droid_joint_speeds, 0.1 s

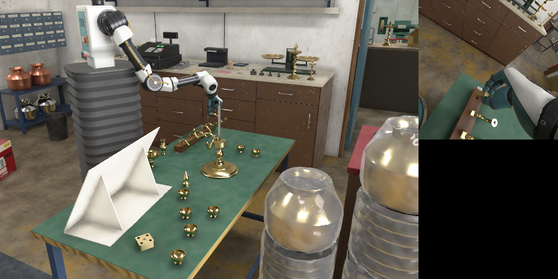R joints 20 12 74 36 -71 -33, 512 -245 112, -14 10 -99, 86 50 -7, 9, tips 15 33 126, 23 56 123, 4 57 126, -9 38 59, -21 38 54. Torso joints 461. Base. Camera -567 -1946 740, 50 79 -37, 84 -53 -1

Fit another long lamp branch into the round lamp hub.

[-0.01, 0.07, 0.42, 0.01, -0.35, 0.24, 1.00, 0.011, 0.034, -0.005, 0.000, 0.000, 0.000, -0.005, -0.020, 0.000, 0.000, 0.000, 0.000, 0.000, 0.000, 0.000, 0.000, 0.000, 0.000, 0.00]
